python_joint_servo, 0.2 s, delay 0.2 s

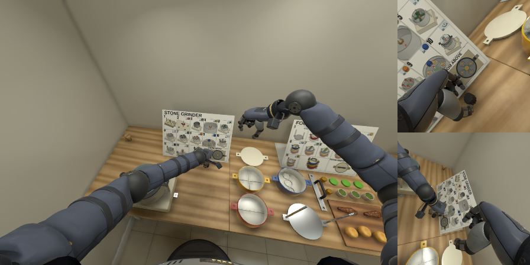R joints 47 51 -42 109 70 -71 -2, 531 -200 376, 0 0 -100, 70 71 0, 27, tips 14 18 124, 15 75 126, 6 44 74, -10 40 66, -22 39 60. L joints 44 -1 -80 41 22 -32 43, 583 -51 42, 0 0 -100, -91 42 0, 26, tips 15 -19 125, 15 -76 125, 6 -43 74, -10 -40 66, -21 -39 60. Torso joints 922. Base. Head 0 49. Camera 129 0 831, 66 0 -75, 0 -100 0
right.servo_j([0.816, 0.893, -0.741, 1.898, 1.219, -1.239, -0.040])
right.gripper.move(0.027)
right.move_thumb(0.014, 0.018, 0.124)
right.move_index(0.015, 0.075, 0.126)
right.move_middle(0.006, 0.044, 0.074)
right.move_ring(-0.010, 0.040, 0.066)
right.move_little(-0.022, 0.039, 0.060)
left.servo_j([0.767, -0.022, -1.388, 0.722, 0.390, -0.554, 0.744])
left.gripper.move(0.026)
left.move_thumb(0.015, -0.019, 0.125)
left.move_index(0.015, -0.076, 0.125)
left.move_middle(0.006, -0.043, 0.074)
left.move_ring(-0.010, -0.040, 0.066)
left.move_little(-0.021, -0.039, 0.060)
torso.move(0.922)
base.move(0.000, 0.000, 0.000)
head.move(0.001, 0.849)

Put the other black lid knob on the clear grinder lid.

right.move_thumb(0.014, 0.017, 0.124)
right.move_ring(-0.010, 0.040, 0.065)
right.move_little(-0.022, 0.040, 0.059)
left.servo_j([0.760, -0.058, -1.388, 0.637, 0.398, -0.503, 0.726])
left.move_thumb(0.015, -0.018, 0.125)
head.move(-0.001, 0.848)
